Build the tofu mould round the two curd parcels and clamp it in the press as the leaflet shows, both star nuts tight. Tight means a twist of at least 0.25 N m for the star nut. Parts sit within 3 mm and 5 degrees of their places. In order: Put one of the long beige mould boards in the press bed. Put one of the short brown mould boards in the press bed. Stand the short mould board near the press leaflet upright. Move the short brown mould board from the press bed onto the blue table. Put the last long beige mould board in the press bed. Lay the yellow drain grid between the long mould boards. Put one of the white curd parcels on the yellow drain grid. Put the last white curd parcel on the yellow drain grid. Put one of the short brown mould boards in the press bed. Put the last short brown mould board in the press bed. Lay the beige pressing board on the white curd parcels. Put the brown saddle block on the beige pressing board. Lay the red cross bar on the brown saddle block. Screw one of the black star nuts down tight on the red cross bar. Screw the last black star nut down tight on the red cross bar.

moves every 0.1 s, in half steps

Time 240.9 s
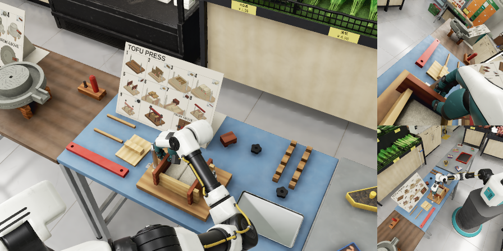C550 R470780454492599506413490548007t515535624i524556625m506556626r490543556l478542551e521755369

R496512498502500498500
R496512498502500498500
R496512496
R496512496502500500500
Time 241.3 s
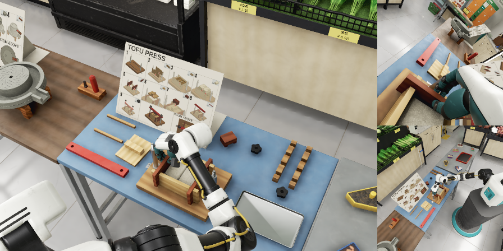C550 R470782454492599507413490548007t515534624i524556625m506556626r490543556l478542551e521756368

R498512498
R498510498500500498500
R496510498
R496510498
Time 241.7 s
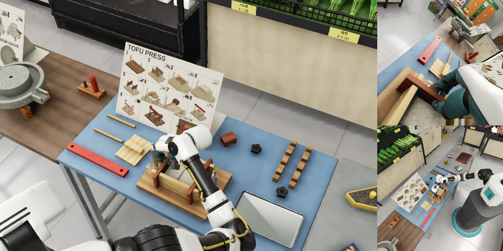C550 R470784453493599508413490548007t515534624i524556625m506556626r490543556l478542551e520757367

R496506498500498498500
hold
hold
R498500500500500500500
hold
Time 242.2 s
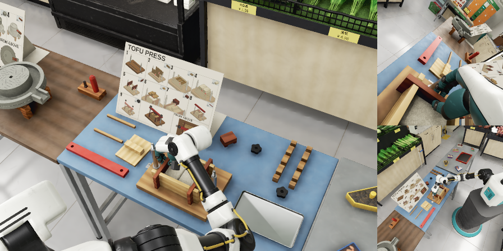C550 R470785453493599508413490547007t515534624i524556625m506556626r490543556l478542551e520757367

hold
hold
R498500500500500500500
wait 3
Rt502517494i498493497m499493496
Rt500507498i499497499m500497498
Rt500499500i500501500m500501500
Rt500497500i500503500m500503500
Rt500495500i500505500m500505500
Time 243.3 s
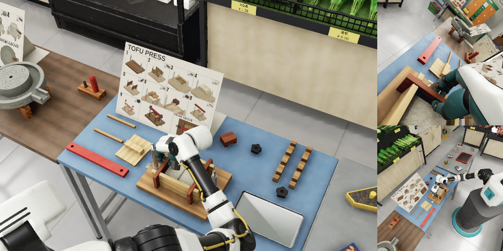C550 R470785454493599508413490548009t515533624i524559625m506557626r490543556l478542551e520757367

Rt500489500i500510499m500513499r500499502l500500502
Rt499488500i500508500m500515499r500498506l501498505
Rt499487501m501516499r500499505l501497505
Rt499487501m501515500r500497504l501498505
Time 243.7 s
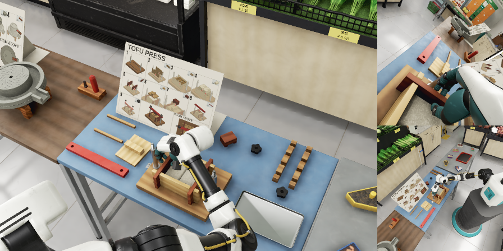C550 R471785454493599508413490548023t515527623i524567625m505563623r490541561l479540556e521757367

Rt499489501m501514501r500498504l500500503
R490498498m502514502l500500502
R488478497500496498500t499491502m502515503l500500502
R486456499500498498500r500501502
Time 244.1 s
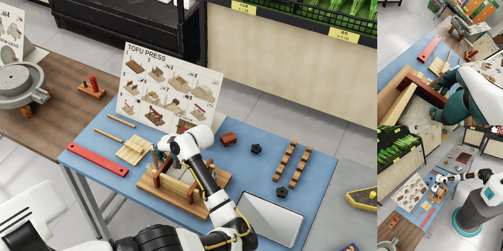C550 R471783454494600507413491549035t514518624i524567625m505568624r490539564l478540559e521756367

R470438503500512498500t500502501m502513502
R460444506498530496500t501508500m503509501
R445460511498546498500t501509500m503506501
R435474519500556500500m503505501
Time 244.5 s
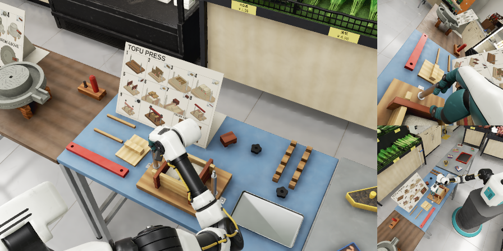C550 R465773455497600507428493569023t515525625i523554622m506570624r490540566l478540559e512760370

R431490529498560500500i500511502m503503502
R428496539494562500500i500519504
R426502541492562502500i500521504m503510504
R422504544496560504500i501531508m505516506
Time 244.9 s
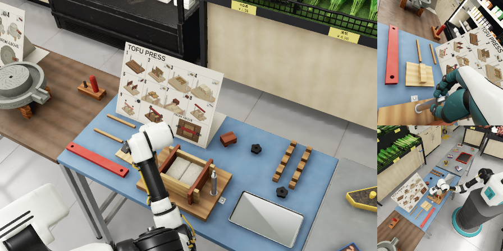C550 R454772461500600506465494593026t515526625i523564625m506571626r490540566l478540559e481769370

R512508497496494494500t500502499i501526506m504507503 B500500500
Ri500498500m500493499
Ri501490499m498490498
Ri501490499
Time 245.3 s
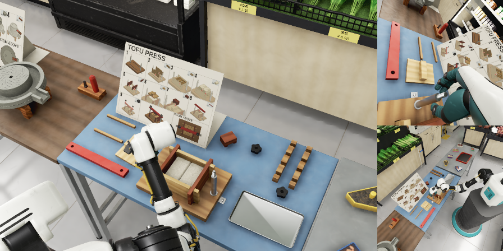C550 R459773459502600505458497590027t515528624i523571626m507568626r490540566l478540559e484769370

Ri500495499
R498496500t500489501i500509500m500510500
R500484500t500486501i500513500m500514500
R500468500t500488500
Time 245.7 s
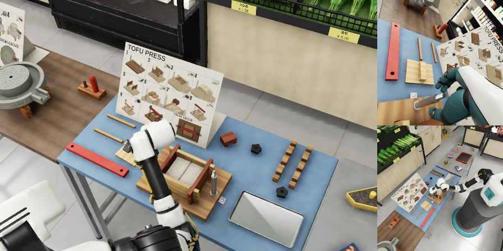C550 R459771459503600505458497591044t515518625i524576626m506576626r490540566l478540559e484768371

R498456500
R498450500
R498454500
R494468500500504500500
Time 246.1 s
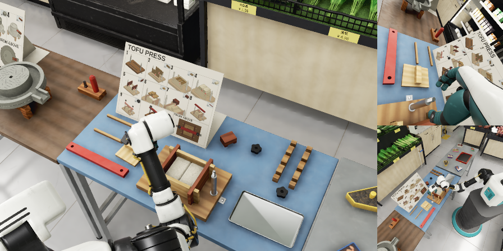C550 R459762459503600505458497591050t515515624i524579626m506580626r490540566l478540559e483765376

R480486503500516500500
R464502508500530500500
R447518516498544502500
R441526523498554502500
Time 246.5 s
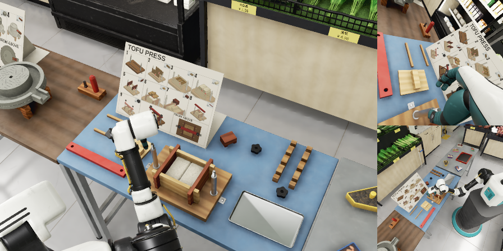C550 R452762461502600504476497597050t515515624i524579626m506580626r490540566l478540559e468765376

R443530529498558500500
R448534536498558500500
R454540544500558500500
R464550550500558502500
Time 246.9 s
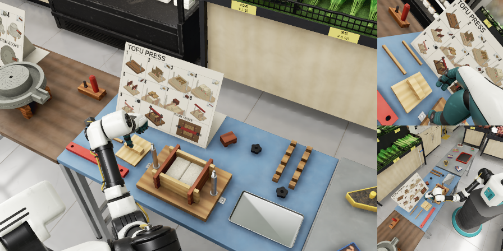C550 R441771470502600500523499597050t515515624i524579626m506580626r490540566l478540559e450760376

R469562557502558502500
R477572555502554502500
R484576541502540502500
R493572528502526500500
